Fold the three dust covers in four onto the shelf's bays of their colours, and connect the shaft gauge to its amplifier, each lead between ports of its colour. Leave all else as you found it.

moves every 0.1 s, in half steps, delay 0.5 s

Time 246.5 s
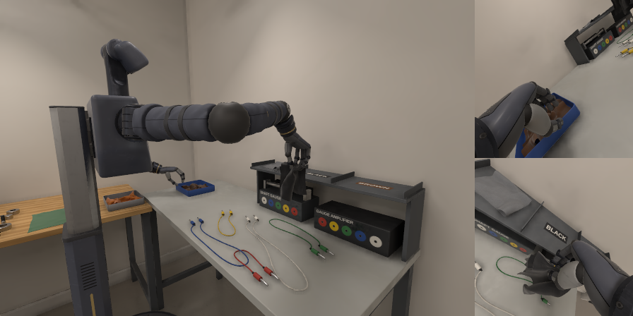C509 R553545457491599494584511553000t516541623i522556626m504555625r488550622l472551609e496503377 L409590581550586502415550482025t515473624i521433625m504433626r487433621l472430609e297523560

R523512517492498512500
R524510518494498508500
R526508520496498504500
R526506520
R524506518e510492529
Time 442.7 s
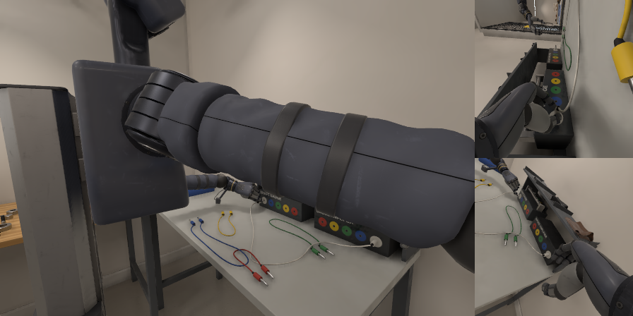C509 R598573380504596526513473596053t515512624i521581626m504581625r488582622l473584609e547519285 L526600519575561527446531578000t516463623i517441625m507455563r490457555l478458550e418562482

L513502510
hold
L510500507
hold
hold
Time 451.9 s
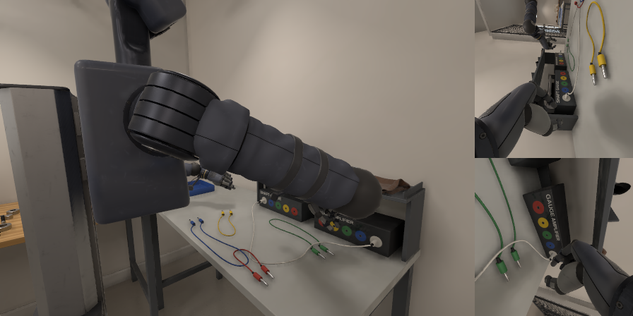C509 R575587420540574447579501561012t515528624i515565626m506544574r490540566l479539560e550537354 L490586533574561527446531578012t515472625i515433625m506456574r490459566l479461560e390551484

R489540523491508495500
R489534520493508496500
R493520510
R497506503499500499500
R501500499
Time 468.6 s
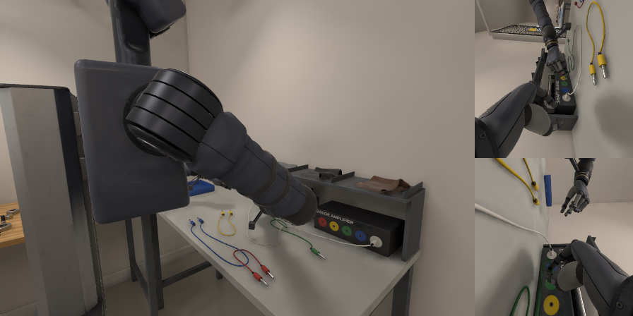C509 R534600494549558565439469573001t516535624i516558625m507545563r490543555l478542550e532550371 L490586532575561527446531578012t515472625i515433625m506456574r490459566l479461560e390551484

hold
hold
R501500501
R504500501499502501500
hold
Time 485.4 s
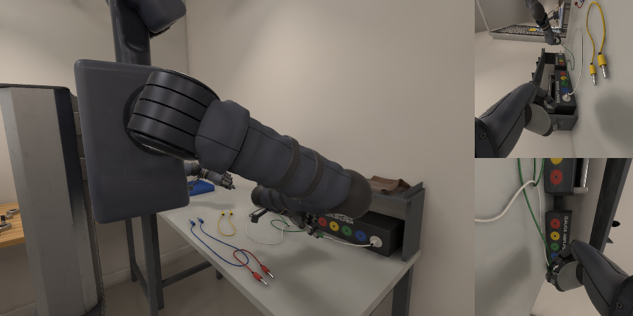C509 R564593422567564462553494584001t516535624i518558626m506545563r490543555l478542551e551537350 L490586532575561527446531578012t515472625i515433625m506456574r490459566l479461560e390551484

R505500494506478500500
R504500496506476500500
R507500496506476500500
R507502496506478500500
R508504494506478500500
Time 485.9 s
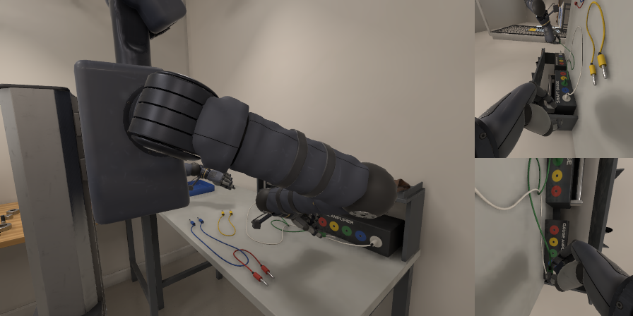C509 R565593421574564479534492594001t516535624i517558626m506545563r490543555l478542551e555533341 L490586532575561527446531578012t515472625i515433625m506456574r490459566l479461560e390551484

R510504495507478498500e506484464
R511504497507478498500
R511504497506478500500
R513504498506478500500
R511504500506478500500
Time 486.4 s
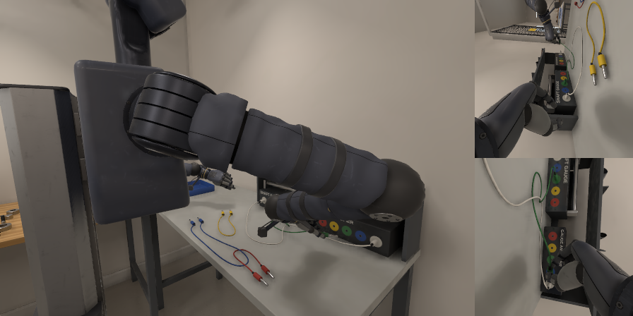C509 R567593420577564498514487598001t516535624i517558626m506545563r490543555l478542551e557530331 L490586532575561527446531578012t515472625i515433625m506456574r490459566l479461560e390551484

R511504500506478500500
R513504501506478500500
R513506501506478500500
R513508501506478500500
R513508501506480500500e497502480
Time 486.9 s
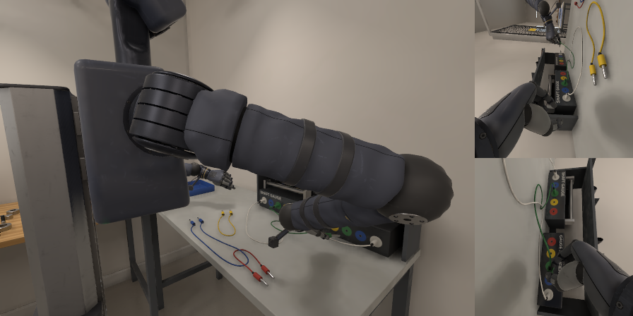C509 R570594421576563517493481598001t516535624i517558626m506545563r490543555l478542551e558527323 L490586532575561527446531578012t515472625i515433625m506456574r490459566l479461560e390551484

R514506502506480500500e495504482
R514504502506480500500e492510482
R513504504506482500500
R510504507506482500500
R510504507506482500500t503516495i501483493
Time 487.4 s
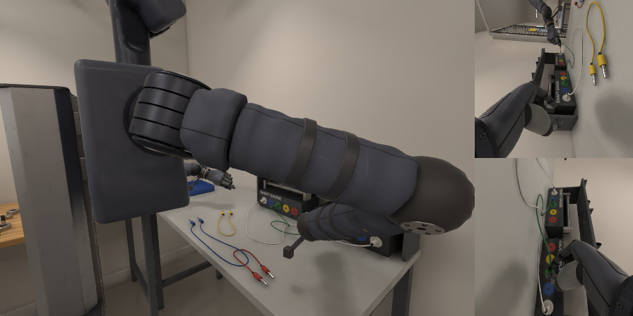C509 R573596422571562535474477594001t516535624i517558626m506545563r490543555l478542551e557527316 L490586532575561527446531578012t515472625i515433625m506456574r490459566l479461560e390551484

R513504507506482500500e484532485
R514502508506484500500t503517494i502481492e489524495
R519506509503486500500t502516495i503484494e499508510
R520510511501486501500e515482531
R519512512501484501500t500517495e524464542
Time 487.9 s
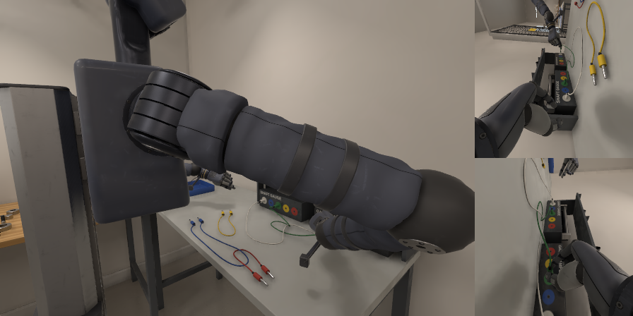C509 R576597424563559549458472587001t517535624i517558626m506545563r490543555l478542551e554532312 L490586532575561527446531578012t515472625i515433625m506456574r490459566l479461560e390551484

R519506515503484503500e524460550
R516504509500488503500e520466543
R510500504
R503500500500498500500
hold
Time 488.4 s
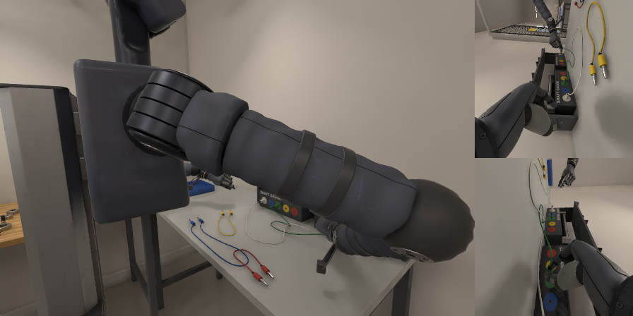C509 R581599427556558559447470579001t519534625i516557626m506545563r490543555l478542551e556531316 L490586532575561527446531578012t515472625i515433625m506456574r490459566l479461560e390551484

Rt499516494i503483493
hold
hold
hold
hold
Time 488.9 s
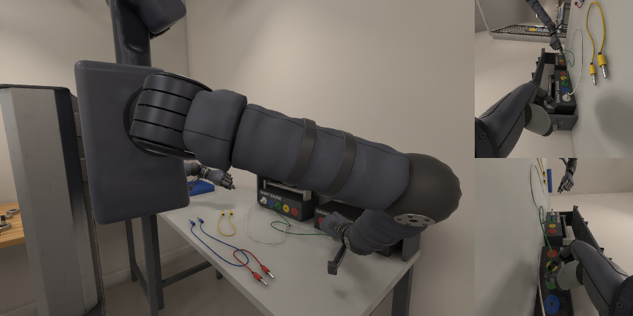C509 R583600428552558563443469576001t519535625i516557626m506545563r490543555l478542551e558526322 L490586532575561527446531578012t515472625i515433625m506456574r490459566l479461560e390551484

hold
R497498500
hold
R500500500
hold
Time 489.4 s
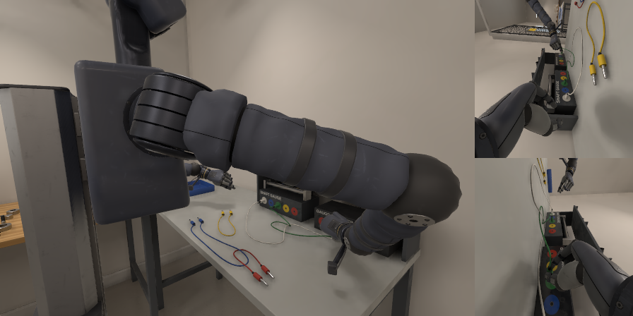C509 R583600428552558563443469576002t517534625i518557626m506545563r490543555l478542551e558526322 L490586532575561527446531578012t515472625i515433625m506456574r490459566l479461560e390551484

hold
R504498498501498499500
R507498498503498497500
R510498501503498497500
R510500504
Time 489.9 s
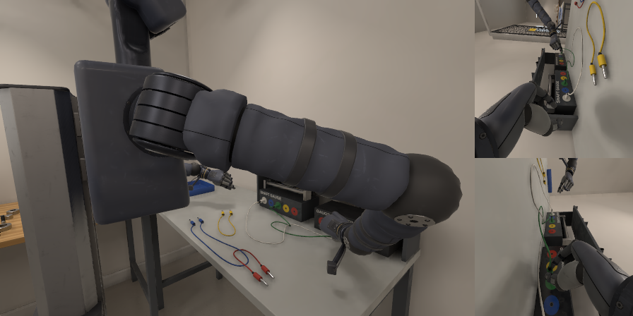C509 R583600428552558563443469576002t516534625i518557626m506545563r490543555l478542551e558526322 L490586532575561527446531578012t515472625i515433625m506456574r490459566l479461560e390551484

R509500505501498499500
R507500504
R506500503
hold
hold
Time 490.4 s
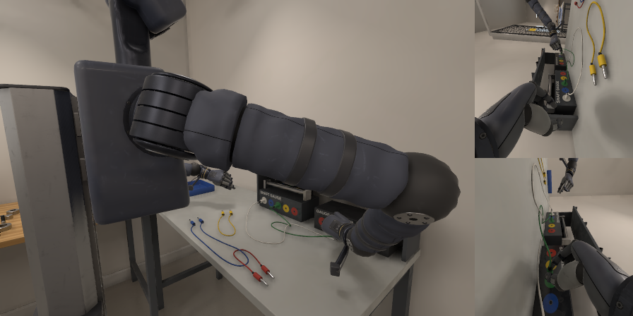C509 R585600429552557564441469575002t516534625i518557626m506545563r490543555l478542551e558526323 L490586532575561527446531578012t515472625i515433625m506456574r490459566l479461560e390551484

Rt502517494
hold
hold
R501500499
R503500500
R504500501
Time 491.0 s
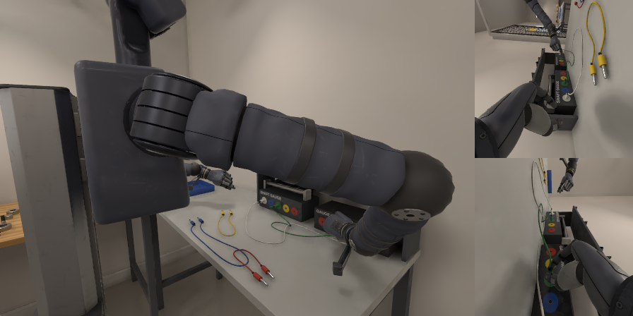C509 R586600429551556565440469574002t516534625i518557626m506545563r490543555l478542551e559526325 L490586532575561527446531578012t515472625i515433625m506456574r490459566l479461560e390551484

R504500504
R504500504
R504500504
R504500504
R504500504
hold
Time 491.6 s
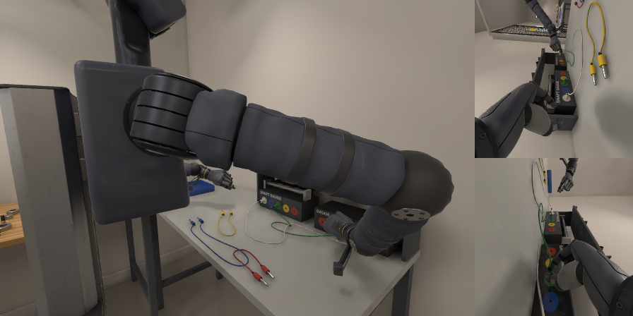C509 R586600429551556565441469574001t516534624i518557626m506545563r490543555l478542551e559526325 L490586532575561527446531578012t515472625i515433625m506456574r490459566l479461560e390551484

hold
hold
R503500500
R504500501t503517494i501484494
R506498503
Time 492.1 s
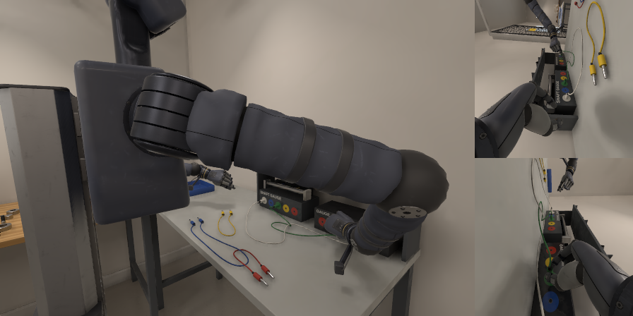C509 R587600431551556565440469574001t517534624i518557626m506545563r490543555l478542551e559526327 L490586532575561527446531578012t515472625i515433625m506456574r490459566l479461560e390551484

R507498504
R507500504
R509500505t502518493i502482492
R510500507t503522492i503478491
R513500507t503525490i504475489
R514500508t503528488i506473487
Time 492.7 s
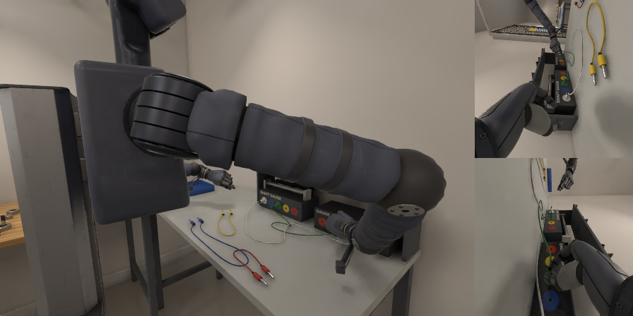C509 R588600431551556565440469574001t517535624i517558626m506545563r490543555l478542551e559525328 L490586532575561527446531578012t515472625i515433625m506456574r490459566l479461560e390551484

R514500508t503531485i506470484
R514500508t503534483i507467482
R517500508
R519500509
R520500511t502533484 L503502503
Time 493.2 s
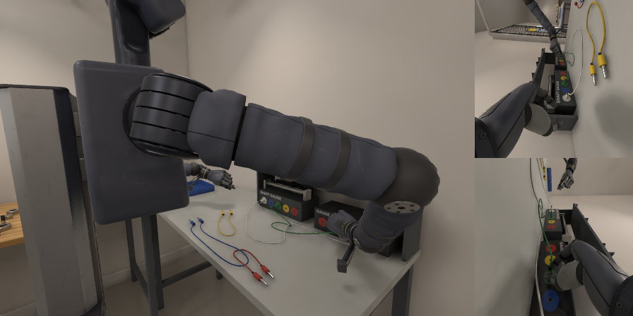C509 R590600433551556565440469574001t518535624i516557626m506545563r490543555l478542551e559525331 L490586532575561527446531578012t515472625i515433625m506456574r490459566l479461560e390551484

R519500512
R517500511 L501502501
R516500509
R516500509t501533484
hold
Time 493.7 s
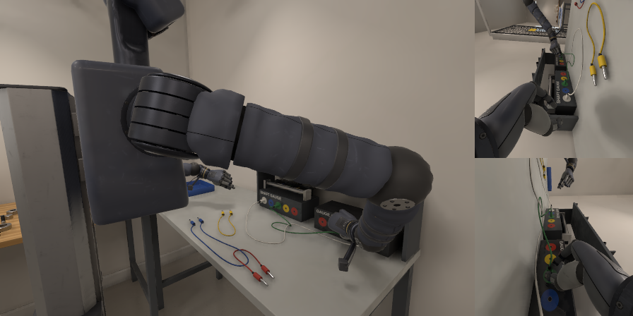C509 R591600434551556565440469574000t519535624i516557625m506545563r490543555l478542551e559525333 L490586532575561527446531578012t515472625i515433625m506456574r490459566l479461560e390551484

hold
L503502503
hold
Rt500533484i507467482
hold
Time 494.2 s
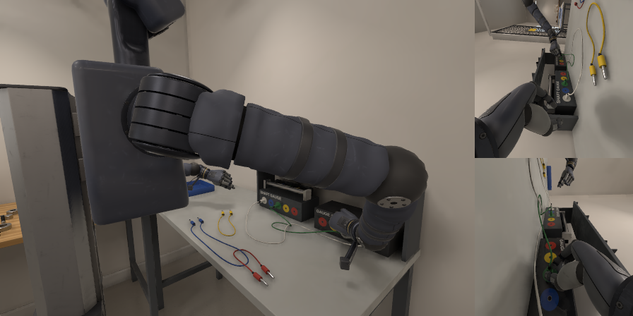C509 R592600435551556565440469574001t519535624i516557625m506545563r490543555l478542551e559525334 L489586532575561527446531578012t515472625i515433625m506456574r490459566l479461560e390551484

hold
R510500504
R507500501
R504500501t499533484
R503500497 L503500500
R500500497
R500500497
R500500497t500530486i506469484
Rt498523491i504476489m500501499
R499500499t497517493i503481492
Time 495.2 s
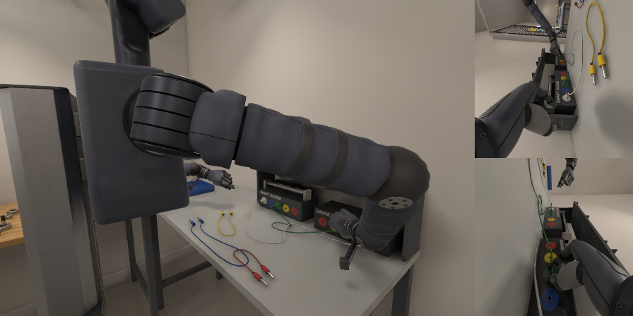C509 R592600435551556565440469574001t517535624i516557626m506545563r490543555l478542551e559525333 L490586533575561527446531578012t515472625i515433625m506456574r490459566l479461560e390551484

Rt497515494i502483493
Rt499516494
Rt500518494i504481492m500500501
Rt500515495i503484494
Rt500505498i500495498m500499500
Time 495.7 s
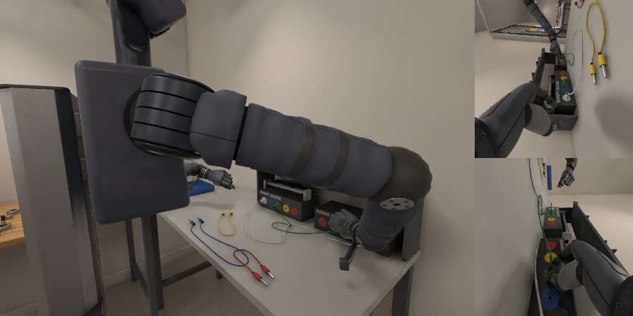C509 R592600434551556565440469574001t515535624i516558626m506546562r490543555l478542551e559525333 L490586533575561527446531578012t515472625i515433625m506456574r490459566l479461560e390551484

Rt500499500i499501500m500500499
Rt500498500i499502500
Rt500497500i499503500
Rt500496500i499503500
Rt500495500i499506499m500500502r500499504l500498504
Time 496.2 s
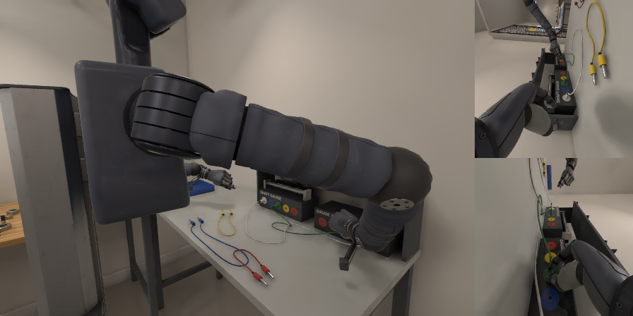C509 R592600434552556565441469574002t515535624i517558626m507545562r490543555l478542551e559525333 L490586533575561527446531578012t515472625i515433625m506456574r490459566l479461560e390551484

Ri500504499m500499505l500499503
Rm500498509r500498506l501498506
Rm500499505r500499503l501500503
Rm500499506l500500503
Rm500500505r500500502l500500502
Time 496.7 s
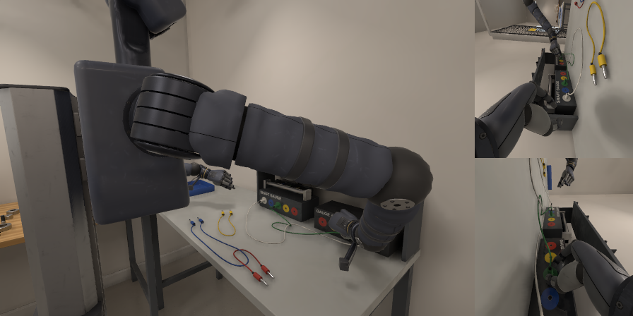C509 R592600434552556565441469574008t514531624i515563626m507546562r490543556l478542551e559525333 L490586532575561527446531578012t515472625i515433625m506456574r490459566l479461560e390551484

Rm500499503
Rm500500502r500500502
Rr500500502l501500501
R499498499r500500502
R491486489 L500500500
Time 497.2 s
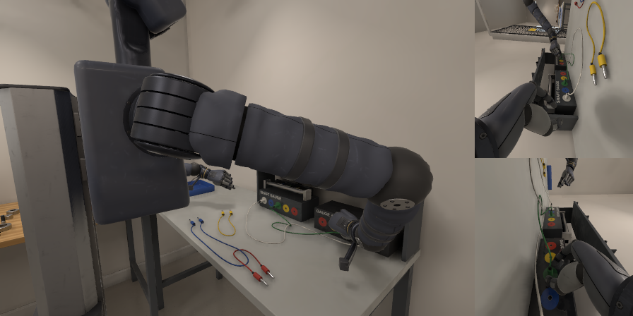C509 R592600434551556565441469574012t514528624i515566625m507543572r490541562l478540557e559525333 L490586532575561527446531578012t515472625i515433625m506456574r490459566l479461560e390551484

R484472479r500500501l500499501
R479464472
R481462471
R485464472497502497500
R487466473494502497500
R489468471491502497500
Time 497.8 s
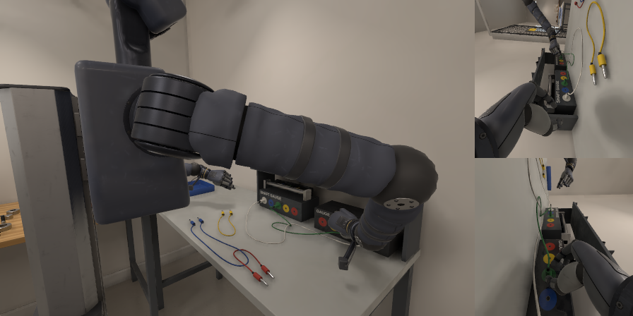C509 R590597432552556565441469574012t514528624i515566625m507543574r490541565l479540559e559523328 L490586533575561527446531578012t515472625i515433625m506456574r490459566l479461560e390551484

R496466469491504495500
R500466462491504495500
R504466457491504495500
R510466452491504495500
R513468449490504496500
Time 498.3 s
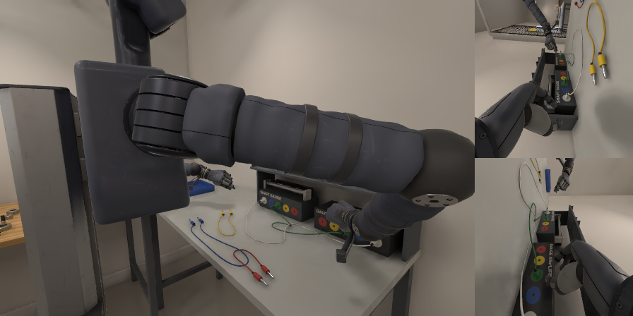C509 R586587424554558562441473576012t514528624i515566625m507543574r490540566l478539560e560517316 L490586533575561527446531578012t515472625i515433625m506456574r490459566l479461560e390551484

R518470443490504496500
R522472441491504495500
R525476438491504495500
R528478438490504496500
R531480438491504497500
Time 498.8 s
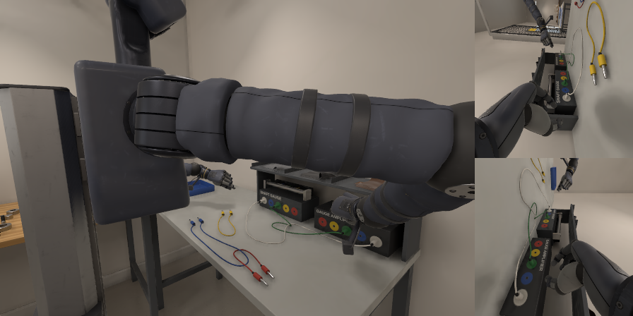C509 R588578412559559554443483581012t514528624i515566625m507543574r490540566l478539560e558509303 L490586532575561527446531578012t515472625i515433625m506456574r490459566l479461560e390551484

R535482440493504496500e487454479
R538486440491504495500e488464483
R538490442491504497500e488472483
R535492445493502496500e487486479
R530496451494502497500e487498476
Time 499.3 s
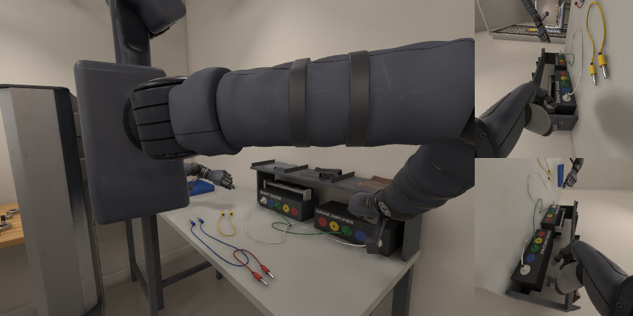C509 R595572395564561547446492584012t514528624i515566625m507543574r490540566l478539560e555495295 L490586532575561527446531578012t515472625i515433625m506456574r490459566l479461560e390551484

R516498471496502499500e491502483
hold
R500500500
hold
hold
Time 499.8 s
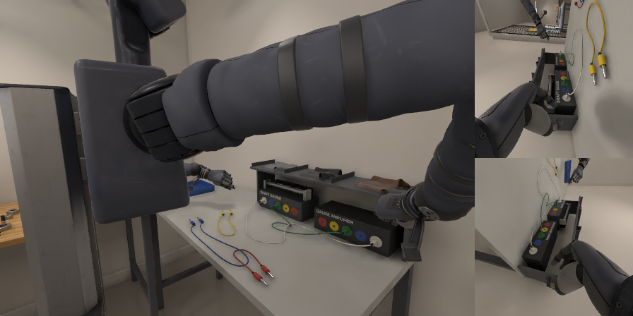C509 R605569380567561542448499585012t514528624i515566625m507543574r490540566l478539560e551490289 L490586532575561527446531578012t515472625i515433625m506456574r490459566l479461560e390551484

hold
L500502489501494501500i500501500
L499502480503486503500
L496500475504482504500
L495498476504482504500e463498478
L498498473504482504500
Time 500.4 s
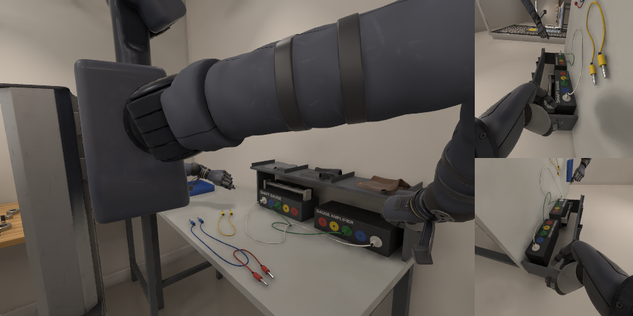C509 R605569379567561541448500586012t514528624i515566625m507543574r490540566l478539560e550490288 L490586533575561527446531578012t515472625i515433625m506456574r490459566l479461560e390551484

L501500473504480504500
L502500474504478504500
L501502473504478504500
L502502472504476504500
L506504470504476504500
